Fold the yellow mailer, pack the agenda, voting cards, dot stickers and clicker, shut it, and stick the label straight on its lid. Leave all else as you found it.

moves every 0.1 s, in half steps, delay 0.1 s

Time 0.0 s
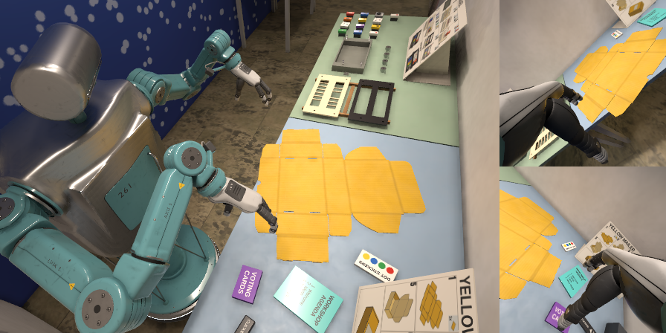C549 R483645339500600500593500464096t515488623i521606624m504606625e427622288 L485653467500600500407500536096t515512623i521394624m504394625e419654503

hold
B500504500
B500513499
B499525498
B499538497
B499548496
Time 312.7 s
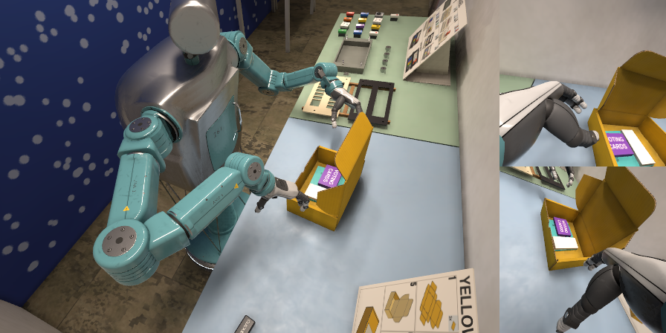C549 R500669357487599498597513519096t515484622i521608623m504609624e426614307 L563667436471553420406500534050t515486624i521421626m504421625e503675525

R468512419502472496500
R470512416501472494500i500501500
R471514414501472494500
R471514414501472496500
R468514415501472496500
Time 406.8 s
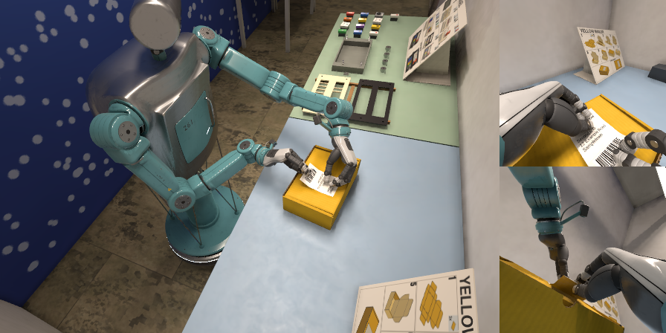C549 R525675396576542451526411463000t515538624i521549625m504556625e419687392 L542676386449574457436500577006t515464625i521443625m504443625e507652482

Rm500505500
Ri500504501m500505499
Ri501504501m500505500
Ri501504501m500506501
Ri501504501m500507501 Lm499497502
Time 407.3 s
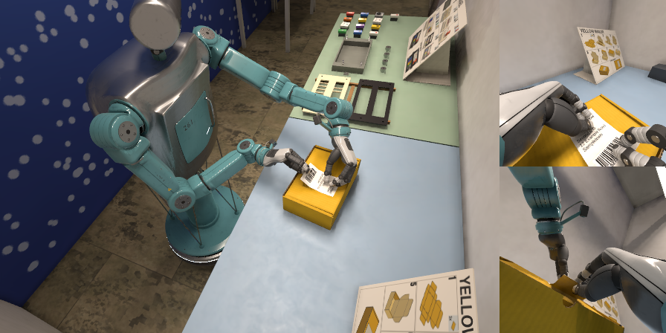C549 R525675396576542451526411463006t515539624i521555627m505563625e419687392 L542676386449574457436500577006t515464625i521443625m504443625e507652482

Ri501504501m500507501
Ri501504500
Ri500504501
Ri500504501
Ri500504500
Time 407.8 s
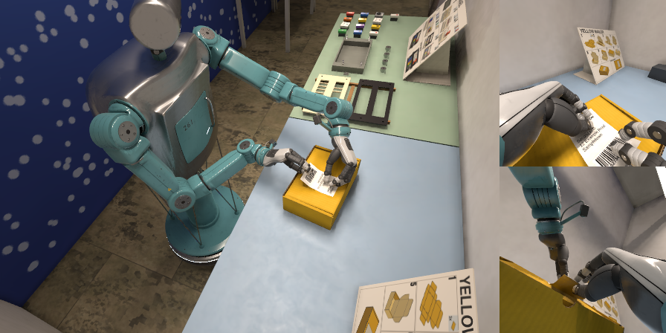C549 R525675396576542451526411463013t515539624i522562628m505571626e419687392 L542676386449574457436500577006t515464625i521443625m504443625e507652482

R498500500i501504501
R496500501
R496502503i500504501 Lm500496502
Ri500504501
R500500500i500504501 L500500500500500500500
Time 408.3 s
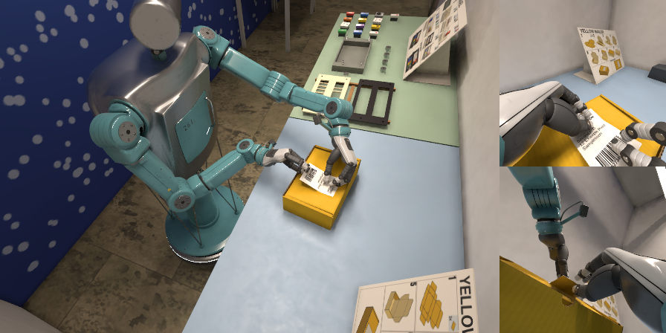C549 R524675396576542451526411463015t515538625i522565629m505571626e418687392 L542676386449574457436500577006t515464625i521443625m504443625e507652482

Ri501504501
Ri501504501
Ri500504500
Ri500504500 Lm500498501
Ri500504500
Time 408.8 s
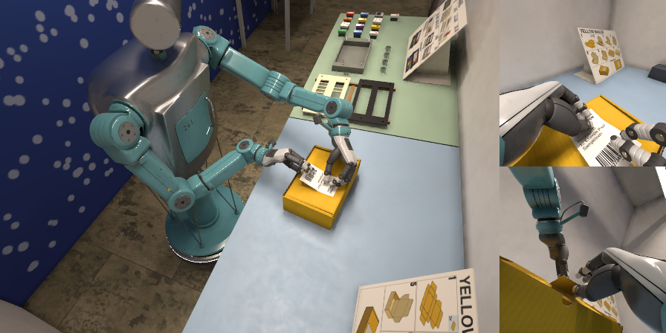C549 R524675396576542451526411463018t515538624i523571629m505571626e418687392 L542676386449574457436500577007t515464625i521443625m504442626e507652482

Ri500501500 Lm500498500
R502500500 L500498498500502498500
L500494498502504496500
L502490498505506491500m499500500
L502490496510510483500m500502499
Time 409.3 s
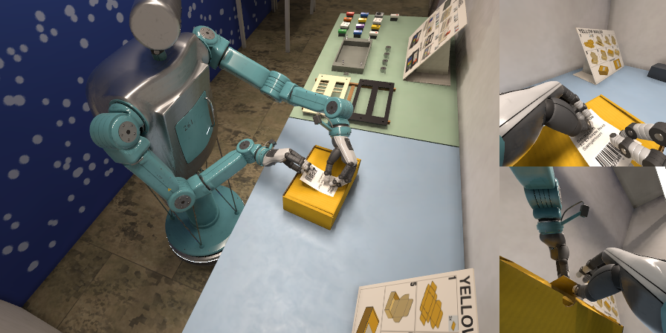C549 R525675396576542451526411463018t515539624i523573629m505571626e419687392 L542676386449575459438501578008t515464625i521443625m504440626e508652481

L501492496513516477500
L501496496513518475500
L501498496513518473500m500501500
L503498494513518473500
L501500494515518474500
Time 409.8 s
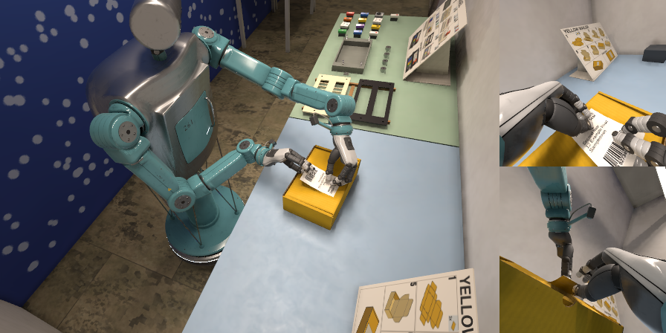C549 R525675397576542451526411463018t515539624i523573629m505571626e419687392 L543675386462589475450503587007t515464625i521443625m504442625e510645477

L501500496515518474500
L499498496515518476500
L499498496513518475500
L499500496513518473500
L501502496513518473500
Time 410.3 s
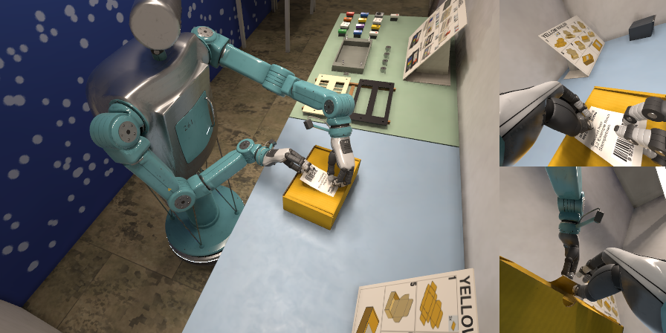C549 R525675396576542451526411463018t515539624i523573629m505571626e419687392 L544675385482598492466502594006t515464625i521443625m504442625e510640473

L501504496513516477500
L501506496510514481500
L501508496508510487500
L500508498505506493500
hold
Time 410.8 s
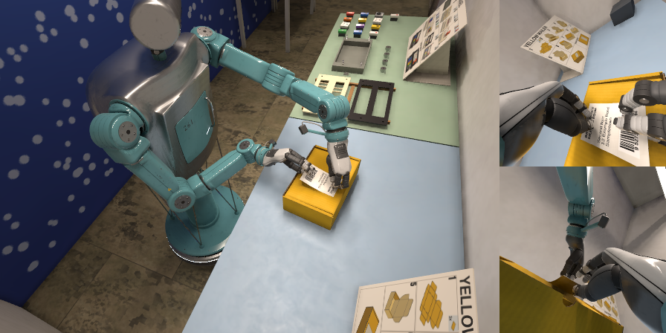C549 R525675397576542451526411463018t515539624i523573629m505571626e419687392 L545676385498600502477498597006t515464625i521443625m504442625e510638470

hold
hold
L500504500
L500510500
L500514500
L500516500
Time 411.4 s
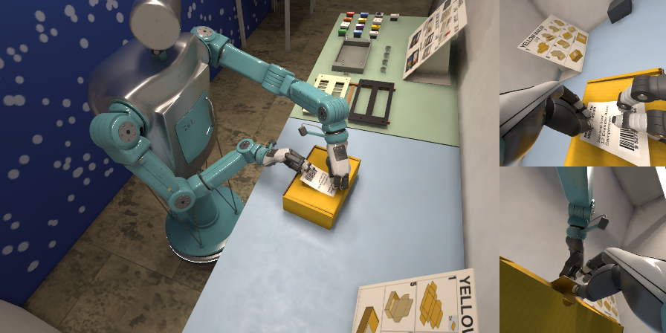C549 R525675397576542451526411463018t515539624i523573629m505571626e419687392 L545677385499600503478497598006t515464625i521443625m504442625e509638470

L500518502
R500500500 L500518502
Li500498501
hold
Lt501499499
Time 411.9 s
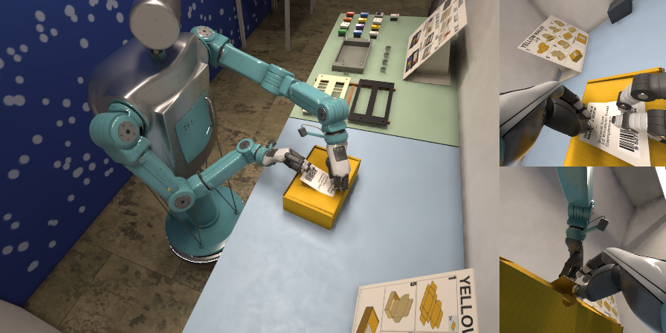C549 R524675397576542451526411464019t515538624i523573629m505571626e419687392 L545678384500600502478498598006t515464625i521444625m504443625e509639470

Lm500498501
Lt501498499i501497501
Lt500499500i501496501
L499520504i501495501
Lt500501500
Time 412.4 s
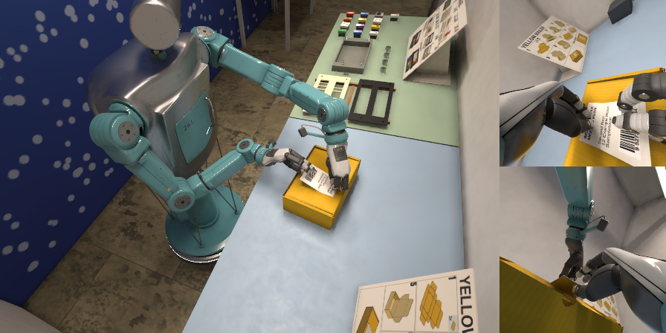C549 R524675397576542451526411464019t515538624i523573629m505571626e419687392 L545678384500600502478498598004t515463624i521445625m504444625e509639470

L499518504m500497502
Lt500501501i500495502m500497502
Li500494502
Lt500499500i500498501m500499501
Lt500494498i500503499m500501500
Lt500495498
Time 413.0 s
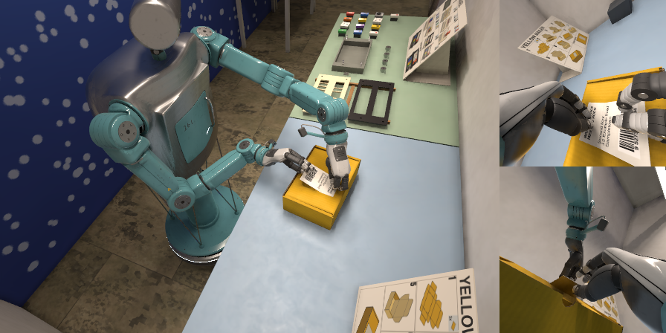C549 R524675397576542451526411464019t515538624i523573629m505571626e419687392 L545678384500600502478498598004t515463624i521444625m504443625e509639470

Lt500497499i500501500
Lt500505501i500497501m500498501
R498502500 L499518506i500496502
R502500500 Lm500497501
R502500500 Lt500502501i500495502m500497502
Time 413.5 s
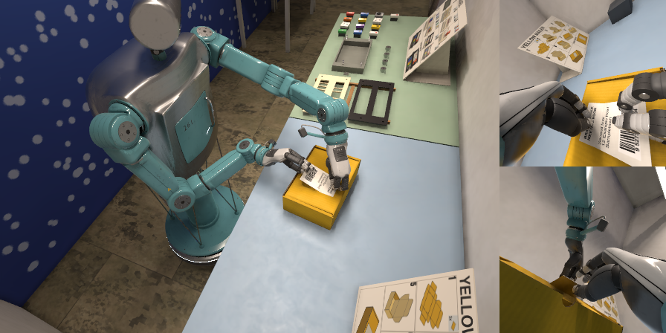C549 R524675397576542451526411463019t515538625i523573629m505571626e418687392 L545678384500600502478498598002t515462624i521445624m504444624e509639470

L499520504m500497502
hold
Li501494501
hold
Li501493502m499497502
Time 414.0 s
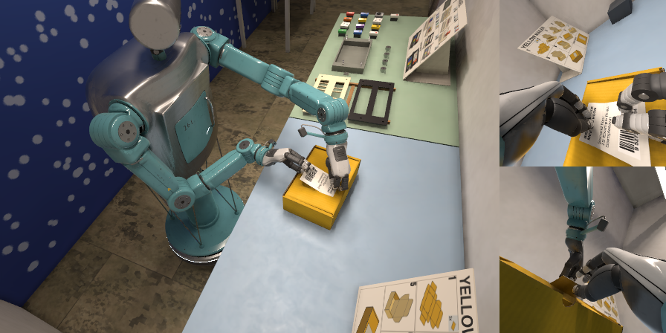C549 R524675397576542451526411464019t515538624i523573629m505571626e419687392 L545678384500600502478498598005t515463624i521444625m504443625e509639470

hold
R498502500
R498502502i500504500 Lt500501500m500496502
Ri499504500m500501500
R500500500i499505500 Li500494502
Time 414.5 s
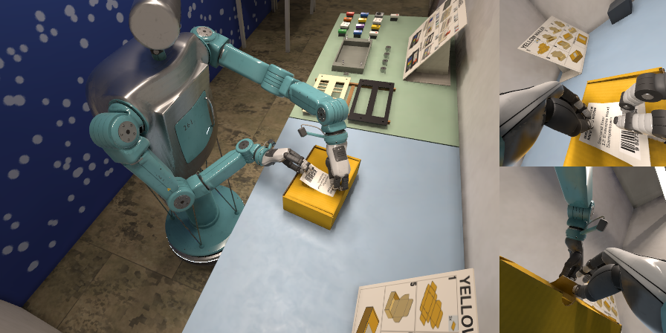C549 R524675397576542451526411464020t515539624i523575629m505571626e418687392 L545678384500600502478498598005t515464624i521444625m504443625e509639470

R498502500i499504500
Ri499504500 Li500493502
R500502500i500504500 Lm500496502
R500500500i500504500
R498500502i500504500
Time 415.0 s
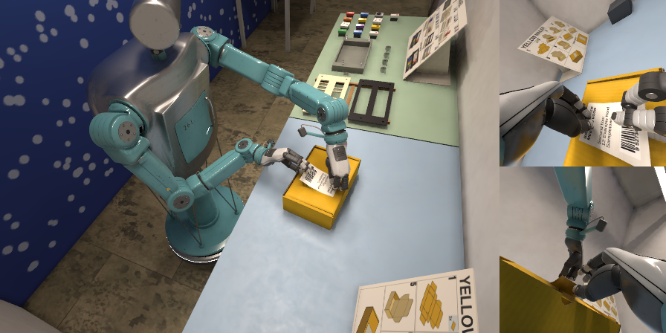C549 R523675397576542451526411464023t515539624i522582629m505572626e418688392 L545678384500600502479498598006t515464624i521443625m504443625e509639470

R498502502i500504500 Lm500495502
Ri500504500
R500502500i500504500
R498502500i500504500 Li501492502
R498502500i500504499
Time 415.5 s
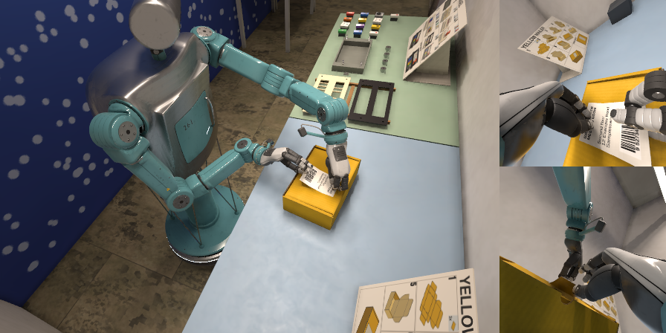C549 R522675398576542451526411463026t515539624i522588629m505572626e417688393 L545678384500600502478498598006t515464624i521443625m504443625e509639470

R500502500i500504499
R500502502i500501500 L500520502
Ri500497500 Lm500496503
R500502502i500497500
R498502500i500499500
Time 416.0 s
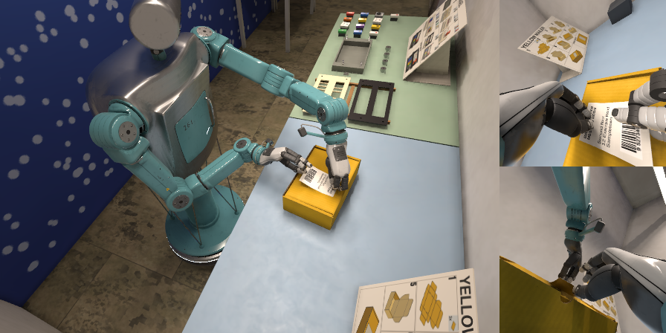C549 R522675398576542451526411464026t515539624i522587628m505572626e417688393 L545678384500600502478498598006t515464624i521443625m504443625e509639470

Ri500497500
Lm499496502
Ri500498500
Ri500498500 Lm499495502
Ri500498500
hold
R504502499i500498500
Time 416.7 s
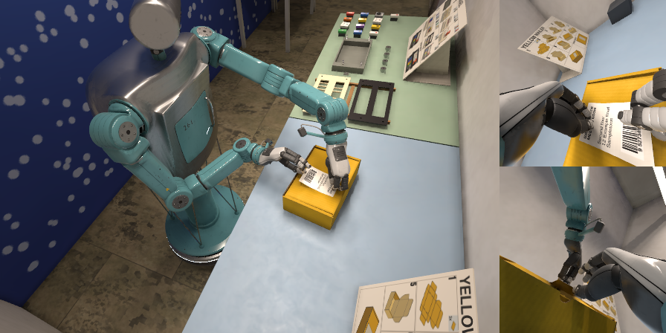C549 R521675398576542451526411464024t515539624i522583628m505572626e416688393 L545678384500600502478498598007t515464624i521442625m504443625e509639470

hold
hold
Ri500499500
hold
Lm500496503
R498500500 L500518502
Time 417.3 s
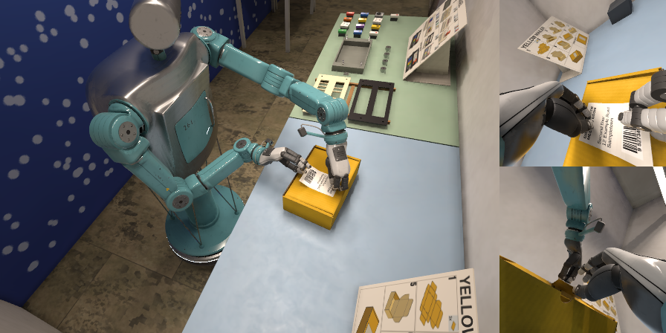C549 R522675398576542451526411464023t515539624i521582628m505572626e416688393 L545678384500600502478498598007t515464624i521442625m504443625e509639470

R492500503 L500514502
R481500506 L499510504
R474498511 L497506506
R470498510 L495502505i500497501
R471498506 L491500507m500497501
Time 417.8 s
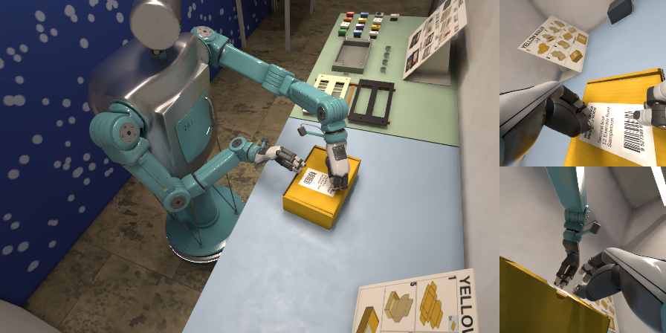C549 R516675400576542451526411463023t515539624i521582628m505572626e412689393 L544677385500600502478498598011t515464624i522436627m504441627e510639471

R472498498 L489498507i499504499
R473496493 L489496507i500506498m501500499
R471496488 L489496507m500502498
R471496486 L487496506i500503499m500503498
R472494484e478502479 L487496508m500503499
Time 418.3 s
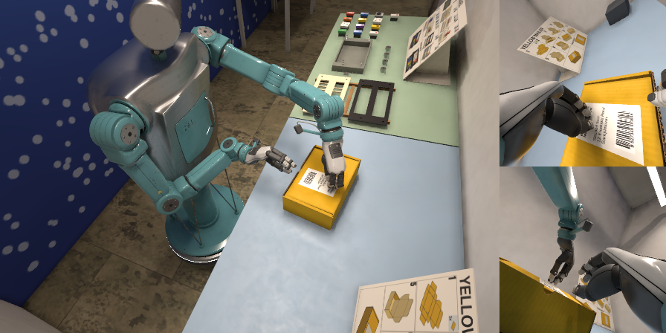C549 R509674399576542451526411463023t515539624i521582628m505572626e405690391 L541676387499600503478497598008t515464624i522442625m504441626e510641474

R474496485 L487498508
R475498487 L487500506
R473496487 L487502506t500499500
R471496486 L487502508
R472496484 L487504508
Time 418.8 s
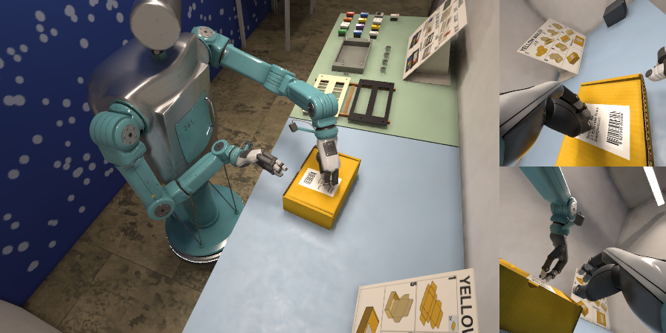C549 R502672395576542451526411463023t515539624i521582628m505572626e399690387 L538676389499600503478497598006t515464624i521443625m504443625e511643477

R477496487 L489504507
R483498490 L493504505
R491498495
hold
hold
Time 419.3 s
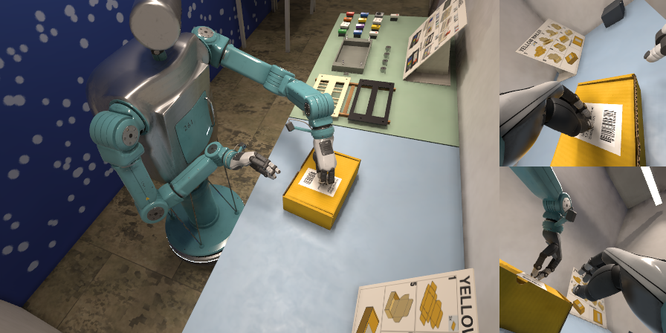C549 R498672393576542451526411463023t515539624i521582628m505572626e395690385 L536676390499600503478497598006t515463624i521443625m504443625e511644479

hold
hold
hold
R498500502
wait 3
L498502500
L498508500
L500512502
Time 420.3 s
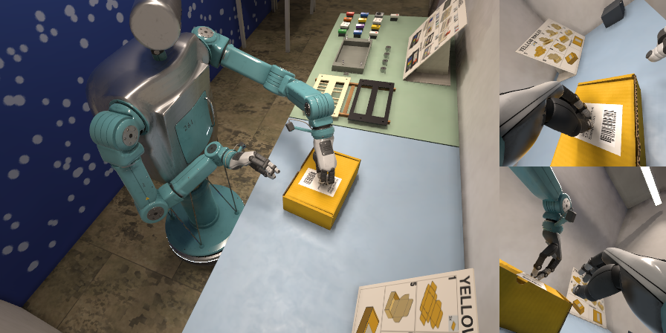C549 R497672393576542451526411463023t515539624i521582628m505572626e395690385 L536677390499600503478497598006t515463624i521443625m504443625e511645479

L502514502
L500514500
L500518502
L500520502
Lm500498501
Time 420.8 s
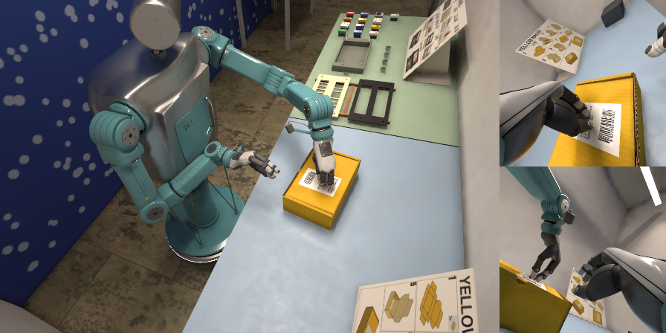C549 R497672393576542451526411464023t515539624i521582628m505572626e395690385 L536678390500600502478498598004t515463624i521444625m504444625e510645479

Li500498501
Lm499497501
hold
R502500498 Li500497501
Lm500497501
L499518504
Lt500501500m500497502
Li500496502
Lm500497502
hold
Li501495501
Lt500499500
Li501494501
hold
L498512504
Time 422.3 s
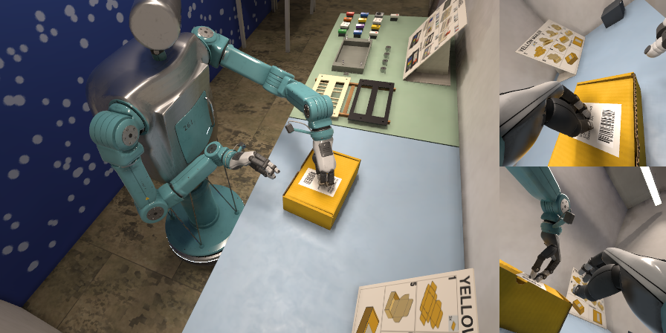C549 R497672393576542451526411464023t515539624i521582628m505572626e395690385 L536678390500600502478498598006t515464624i521444625m504443625e510645479

L495506505m500497502
L489502511
L482496514i500497501
L476494515i500500501
L474492515i500503499m500501499
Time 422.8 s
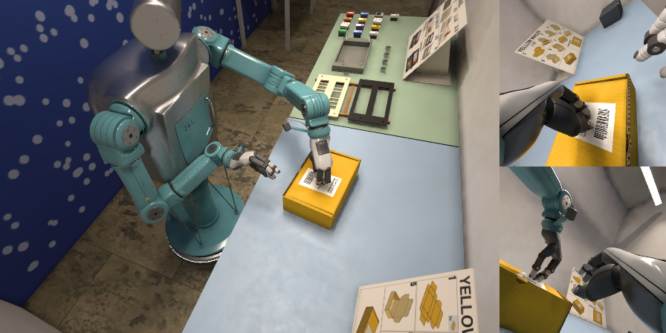C549 R497672393576542451526411463023t515539624i521582628m505572626e395690385 L533677392500600503478497598009t515464624i522438627m504440627e511647482

L474496515i500504499m500502499
L474500515500500500500m500502499
L478506513
L485504508
L493502505
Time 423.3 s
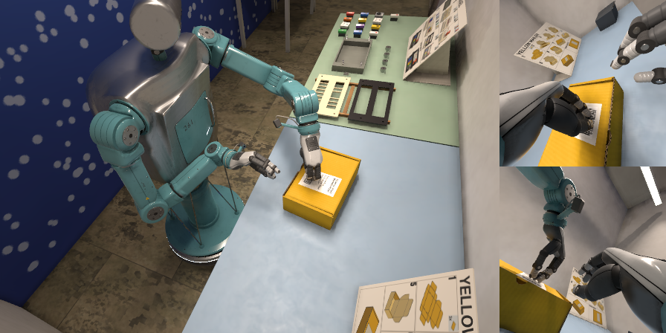C549 R497672393576542451526411463023t515539624i521582628m505572626e395690385 L527677396500600503478497598007t515464624i522442626m504442626e511649486

hold
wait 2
L500504500
L500510500
L500516500
L500516500
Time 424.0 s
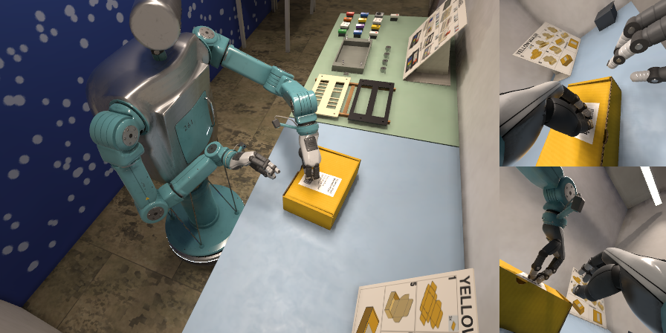C549 R497672393576542451526411463023t515539624i521582628m505572626e395690385 L526678396500600503478497598006t515464624i522442626m504442625e510650486

L500518500
L500518502i499499500
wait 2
L501518504i500498501
Lm500498501
Li500497501
Lt501501500
Lm500497501
Li501496501
hold
Lm500497502
